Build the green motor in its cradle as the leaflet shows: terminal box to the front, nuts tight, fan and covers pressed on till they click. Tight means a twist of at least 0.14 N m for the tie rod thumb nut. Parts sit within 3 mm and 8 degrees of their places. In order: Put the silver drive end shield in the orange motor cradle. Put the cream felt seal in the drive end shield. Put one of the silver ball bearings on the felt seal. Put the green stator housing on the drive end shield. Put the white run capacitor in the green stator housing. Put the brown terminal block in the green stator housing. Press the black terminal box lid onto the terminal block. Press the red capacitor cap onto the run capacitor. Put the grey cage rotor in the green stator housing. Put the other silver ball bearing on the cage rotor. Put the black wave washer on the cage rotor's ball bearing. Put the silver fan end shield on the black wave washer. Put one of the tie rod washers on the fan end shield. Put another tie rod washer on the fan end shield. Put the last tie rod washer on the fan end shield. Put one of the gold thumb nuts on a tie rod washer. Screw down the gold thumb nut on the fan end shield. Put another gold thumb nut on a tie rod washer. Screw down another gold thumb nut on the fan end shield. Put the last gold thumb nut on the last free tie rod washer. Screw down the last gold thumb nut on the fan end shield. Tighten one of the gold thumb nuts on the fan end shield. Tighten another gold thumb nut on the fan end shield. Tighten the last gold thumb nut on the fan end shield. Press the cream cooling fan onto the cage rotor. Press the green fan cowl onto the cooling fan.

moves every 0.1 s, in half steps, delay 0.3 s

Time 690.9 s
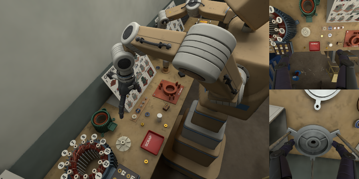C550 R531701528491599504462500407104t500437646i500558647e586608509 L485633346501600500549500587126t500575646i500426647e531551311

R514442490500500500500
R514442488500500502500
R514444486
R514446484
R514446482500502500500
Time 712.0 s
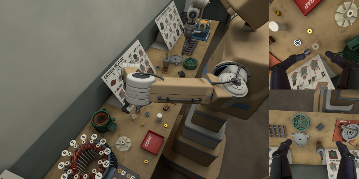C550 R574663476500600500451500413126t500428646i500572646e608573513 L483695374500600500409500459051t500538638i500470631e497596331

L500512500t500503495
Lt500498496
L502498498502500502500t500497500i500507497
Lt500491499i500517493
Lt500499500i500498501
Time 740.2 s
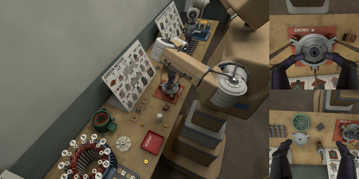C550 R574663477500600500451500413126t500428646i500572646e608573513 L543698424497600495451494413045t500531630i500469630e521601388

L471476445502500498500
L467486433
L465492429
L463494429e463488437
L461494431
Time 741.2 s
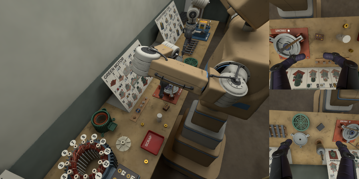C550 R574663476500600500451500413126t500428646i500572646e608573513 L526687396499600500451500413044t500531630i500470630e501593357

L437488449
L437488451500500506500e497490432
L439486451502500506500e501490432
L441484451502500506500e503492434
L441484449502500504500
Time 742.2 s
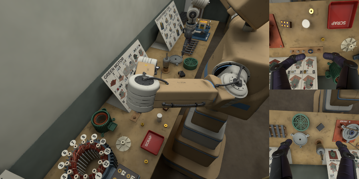C550 R574663476500600500451500413126t500428646i500572646e608573513 L496682371493600504451500413044t500531630i500470630e499590322

L439488455502498506500
L437490459500500506500e510498478
L433492467500500506500
L432492479502500506500
L428496491502500506500
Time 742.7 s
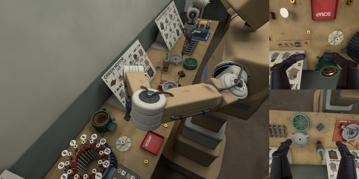C550 R574663476500600500451500413126t500428646i500572646e608573513 L480680359489599506452500413044t500531630i500470630e503592308

L428500499502500506500
L426502507502498508500
L428502511502498508500
L434502511502500506500
L442502509502500506500
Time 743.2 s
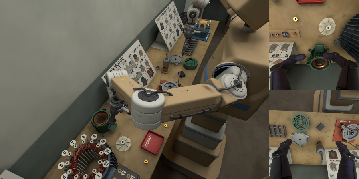C550 R574663476500600500451500413126t500428646i500572646e608573513 L458680356485598508452500413044t500531630i500470630e502593311

L456500509
L470498507
L486496504
hold
L502498500500500502500
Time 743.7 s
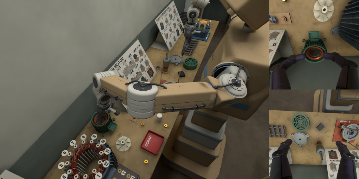C550 R574663476500600500451500413126t500428646i500572646e608573513 L445681358482598510452500412044t500531630i500470630e499595319

hold
hold
Lt500504506i500495506
Lt500518514i500481514
Lt500528516i500466516
L504496500t500534509i500464509
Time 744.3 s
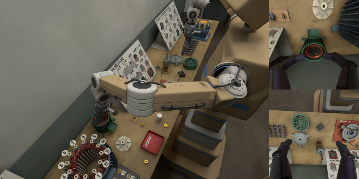C550 R574663476500600500451500413126t500428646i500572646e608573513 L443681358481598510452499412044t500531630i500470630e499595321

Lt500525502
Lt500515499i500489499
Lt500506499
hold
hold
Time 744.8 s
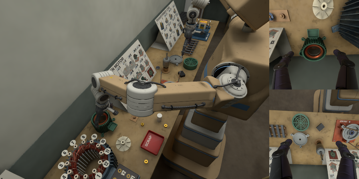C550 R574663476500600500451500413126t500428646i500572646e608573513 L443681358481598510452499412126t500571647i500428647e499595321

L498502504
L492506508
L484514512
L478520516
L478524516
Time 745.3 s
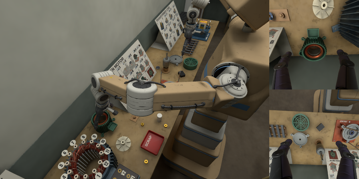C550 R574663476500600500451500413126t500428646i500572646e608573513 L442681359481598510452499412126t500575646i500426646e498595321

L480522516
L484524512
L486526510
L492530506
L496534506
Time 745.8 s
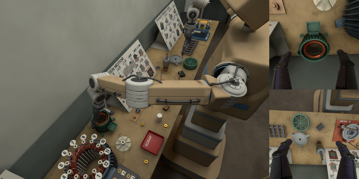C550 R574663476500600500451500413126t500428646i500572646e608573513 L436688363482598510452500412126t500575646i500426646e496602333

L498532504
L500526504
L502518500
L502510500
L502504500
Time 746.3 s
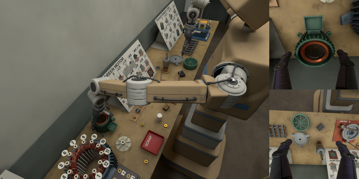C550 R574663476500600500451500413126t500428646i500572646e608573513 L434697364481598510452499412126t500575646i500426646e496609339

hold
hold
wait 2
L506496500
L510494500
hold
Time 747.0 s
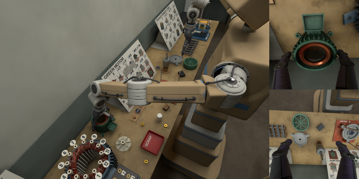C550 R574663476500600500451500413126t500428646i500572646e608573513 L433699364481598510452499412126t500575646i500426646e496611340

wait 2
Lt500495500i500505500
L504496498i500506500
Lt500495500i500505500
Lt500496500i500505500
Lt500496500i500505500
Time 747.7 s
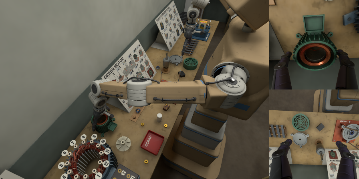C550 R574663476500600500451500413126t500428646i500572646e608573513 L434699365481598510452499412126t500573646i500427647e496610339

Li500505500
Lt500499500i500505500
Lt500502500i500505500
Li500501500
Lt500485503i500520502
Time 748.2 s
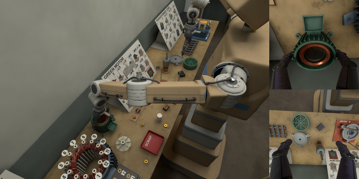C550 R574663476500600500451500413126t500428646i500572646e608573513 L434699364481598510452499412112t500568646i500439647e496610339

Lt500467502i500542498
Lt500456499i500560490
hold
Lt500458498i500561488
Lt500459498i500562488
hold
L506496502
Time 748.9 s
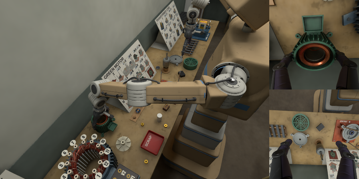C550 R574663476500600500451500413126t500428646i500572646e608573513 L434699364481598510452500412106t500563647i500440647e496610339

L506494502
L506490502
L506486500
L506480500500498502500
L506474502
L504468502
L504462502
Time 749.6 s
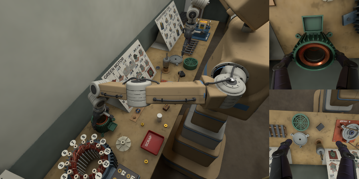C550 R574663476500600500451500413126t500428646i500572646e608573513 L434699364482598510452500412106t500563646i500440647e496610338

L504462502
L504466504
L504458504
L504462502
L504470500
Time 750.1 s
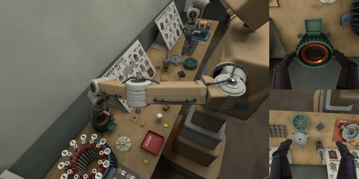C550 R574663476500600500451500413126t500428646i500572646e608573513 L434695364481598510452500412103t500562647i500442648e496607337

Lt500472492i500542480
L502512498t500476488i500519489
Lt500498502i500485512
Lt500503505i500482515
Lt500503504i500486512
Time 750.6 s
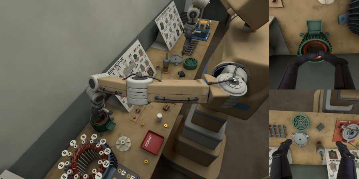C550 R574663476500600500451500413126t500428646i500572646e608573513 L434691364481598510452500412000t500516641i500505632e496605337

Lt500496501i500498503
Lt500490500i500503501
Li500504500
Lt500493500i500505500
L504492500t500510500i500489500
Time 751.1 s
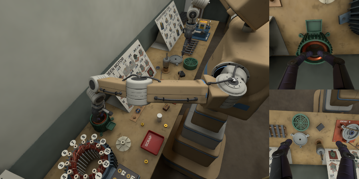C550 R574663476500600500451500413126t500428646i500572646e608573513 L434691364481598510452500412006t500514646i500490646e496605337

L506482498t500523500i500476500
L506474498t500532500i500465500
L506476498t500536500i500462500
L504482498t500538499i500461499
L502490500500500498500t500532499i500466499
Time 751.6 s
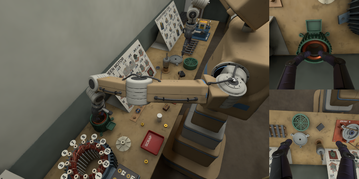C550 R574663476500600500451500413126t500428646i500572646e608573513 L434690364481598510452499412030t500525647i500478647e496604337

L498496502t500519499i500478499
L498498502498500498500
L498498502t500503500
L498498504t500501500
L498498502500500498500
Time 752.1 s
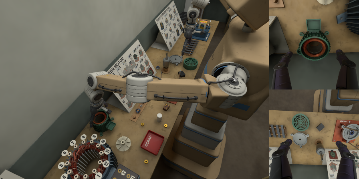C550 R574663476500600500451500413126t500428646i500572646e608573513 L433687364482598510452500412126t500573646i500427647e496603338

L500498502498500498500
L500496502
hold
hold
hold
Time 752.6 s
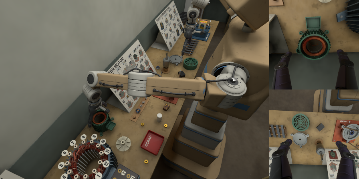C550 R574663476500600500451500413126t500428646i500572646e608573513 L431688365483598509452500412126t500575646i500426647e497607347

hold
hold
hold
L508498498
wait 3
L506502500
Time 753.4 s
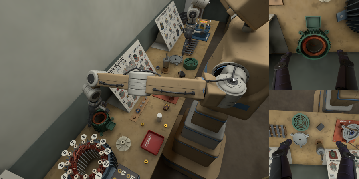C550 R574663476500600500451500413126t500428646i500572646e608573513 L431688365483598508452499412126t500575646i500426647e497607347

L506508500
L506516500
L508520500
L508524498
L508524498
L506520500
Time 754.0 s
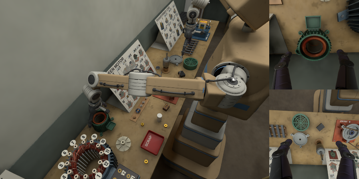C550 R574663476500600500451500413126t500428646i500572646e608573513 L431691365483598508452499412126t500575646i500426647e498610348

L506516500
L506512500
L506506500
L506502498
hold
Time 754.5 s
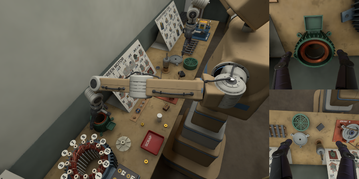C550 R574663476500600500451500413126t500428646i500572646e608573513 L431697366483598508452499412126t500575646i500426647e498614349

hold
hold
L504496498t500495500i500505500
hold
L506496498t500496500i500504500
Lt500496500i500504500
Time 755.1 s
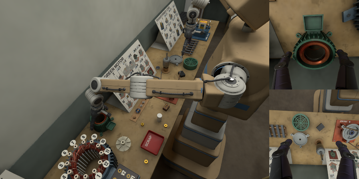C550 R574663476500600500451500413126t500428646i500572646e608573513 L431698365483598508452499412126t500574646i500426647e498615349

Li500504500
Lt500497500i500504500
Lt500497500i500504500
Li500504500
Lt500497500i500499500
Lt500488502i500520502
Lt500472502i500544499
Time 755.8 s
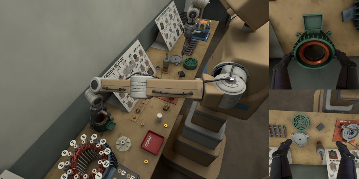C550 R574663476500600500451500413126t500428646i500572646e608573513 L431698365483598508452499412112t500565646i500436647e498615350

Lt500460499i500562491
Lt500460499
Lt500458497i500561489
hold
hold
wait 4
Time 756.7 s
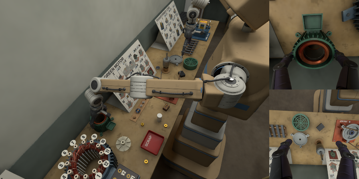C550 R574663476500600500451500413126t500428646i500572646e608573513 L431698365483598509452500412106t500562646i500439647e498615349

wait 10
L508494498
hold
hold
L508492498
hold
L508490498
hold
hold
L508488498
hold
L508486498
L508484498
hold
hold
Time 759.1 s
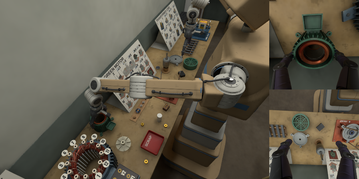C550 R574663476500600500451500413126t500428646i500572646e608573513 L431698365483598509452500412106t500562646i500439647e498615349

hold
L508482498
L508480498
hold
L508478498
hold
L508476498
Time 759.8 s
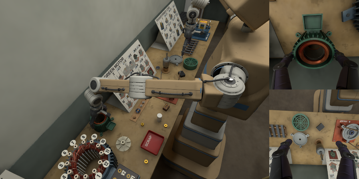C550 R574663476500600500451500413126t500428646i500572646e608573513 L431698365484598508452500412106t500562646i500439647e498614349

hold
L508476500
L508476500
hold
hold
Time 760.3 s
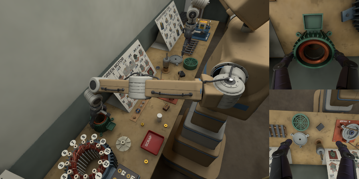C550 R574663476500600500451500413126t500428646i500572646e608573513 L430697365484598509452500412106t500562646i500439647e498613348

hold
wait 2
L510482500
hold
hold
L510480500
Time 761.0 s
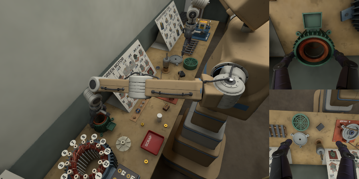C550 R574663476500600500451500413126t500428646i500572646e608573513 L430696365483598509452500412105t500561646i500439647e498613349

hold
L510480498
L512480498
hold
L510480500
L510480500
hold
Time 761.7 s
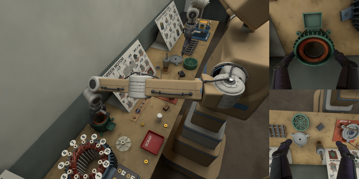C550 R574663476500600500451500413126t500428646i500572646e608573513 L430696365484598509452500412105t500561646i500439647e498613348

hold
hold
Lt500461498i500559490
Lt500463499i500557491
Lt500464499i500555492
Lt500465499i500554492
Lt500466499i500553493
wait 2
Lt500469500i500549495
Lt500471500i500546496
Lt500472501i500545497
Lt500473501i500543497
Li500542497
Lt500474501
hold
Li500541498
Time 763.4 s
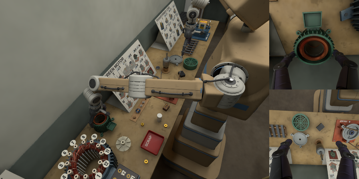C550 R574663476500600500451500413126t500428646i500572646e608573513 L430695365483598509452500412105t500561647i500440647e498612349

Li500540498
Lt500475501
hold
L512490498
L512494498
L512496498
L512498498
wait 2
Lt500487501i500520501
Lt500500501i500500501
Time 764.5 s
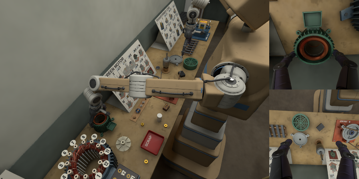C550 R574663476500600500451500413126t500428646i500572646e608573513 L430695365483598509452500412105t500561647i500440647e498613349

Lt500502500i500498500
Lt500504500i500496500
Lt500509499i500491500
Lt500509499i500490499
Lt500505499i500495499
hold
Lt500499501
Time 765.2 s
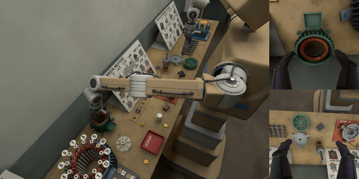C550 R574663476500600500451500413126t500428646i500572646e608573513 L431695365483598509452499412126t500572646i500429647e498613349

hold
L508498498t500499500
L508502496
L510504496
L510504496
L510504496
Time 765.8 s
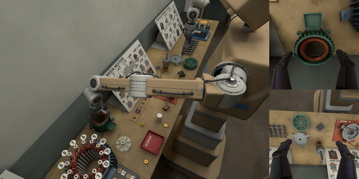C550 R574663476500600500451500413126t500428646i500572646e608573513 L431695365483598508452499412126t500572646i500429647e498613349

L512504496
L512504498
L510504498
L510502498
hold
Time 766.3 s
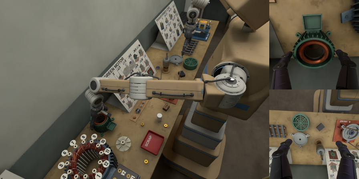C550 R574663476500600500451500413126t500428646i500572646e608573513 L432697365483598508452499412126t500572646i500429646e497613346

hold
L506496498
hold
L504498500t500494500i500505500
L500498502
L500496502i500505500
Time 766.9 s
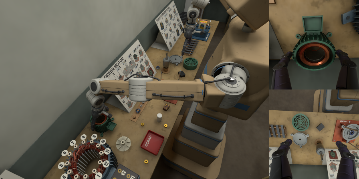C550 R574663476500600500451500413126t500428646i500572646e608573513 L432698364483598508452499412126t500572646i500429646e497613346

Lt500497500i500505500
L506496500i500505500
Lt500497500i500505500
Lt500495502i500510502
Lt500479503i500533502
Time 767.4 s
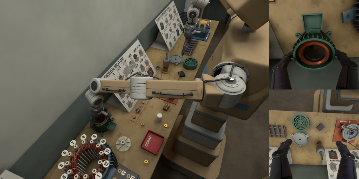C550 R574663476500600500451500413126t500428646i500572646e608573513 L431699365483598508452499412111t500565646i500437647e498615349

Lt500464501i500554495
Lt500459499i500560491
Lt500458498i500561489
Lt500459498
Li500562489
Lt500460498
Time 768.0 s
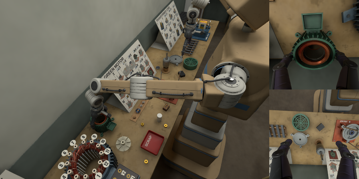C550 R574663476500600500451500413126t500428646i500572646e608573513 L431698365483598509452499412106t500562646i500439647e498615349

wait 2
L508494500
hold
L508492500
L508490500
hold
L508488500
L510488500
L512488500
L518490498
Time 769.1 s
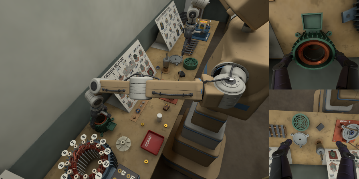C550 R574663476500600500451500413126t500428646i500572646e608573513 L431698365483598509452500412106t500561646i500439647e498615348

L522490498
L524490498
L526490498
L526490498
L524490496
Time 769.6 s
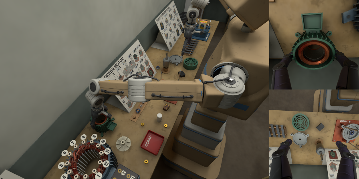C550 R574663476500600500451500413126t500428646i500572646e608573513 L432698365483598509453500412106t500561646i500439647e497613345

L522490498
L522490498
L522490498
L522490498
L522490498
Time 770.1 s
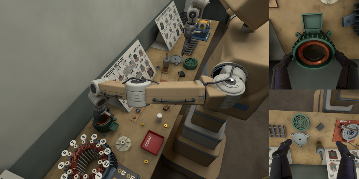C550 R574663476500600500451500413126t500428646i500572646e608573513 L435698364483598509453500412106t500561646i500439647e496610337

L522490498
L522490498
L520490498
L520490500
L518490500
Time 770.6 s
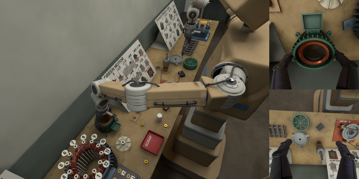C550 R574663476500600500451500413126t500428646i500572646e608573513 L438698364483598509453500412106t500561646i500439647e496608333

L516490500
L514490500
L512490500500502500500
hold
hold
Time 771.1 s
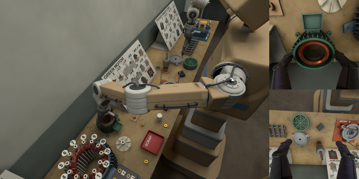C550 R574663476500600500451500413126t500428646i500572646e608573513 L440698363483598509453500412106t500561646i500439647e496608330

hold
L510490500
L514490498
L518490498
L520490500
L522490500
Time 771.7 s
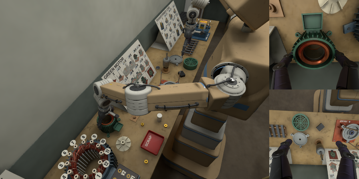C550 R574663476500600500451500413126t500428646i500572646e608573513 L442698363483598509452500412106t500561646i500439647e496607329

L524490498
L524490498
L522490498
L522490498
L524490498
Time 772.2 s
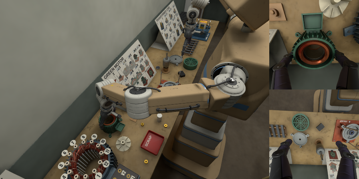C550 R574663476500600500451500413126t500428646i500572646e608573513 L445698363483598509452500412105t500561646i500439647e497607325

L524490498
L524492500
L524492500
L524492500498502498500
L524492498
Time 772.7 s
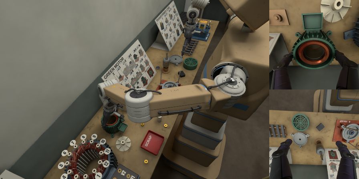C550 R574663476500600500451500413126t500428646i500572646e608573513 L448698362482598509452500412105t500561646i500439647e497606322

L524492498
L522492498
L520490500
L518490500
L514492500
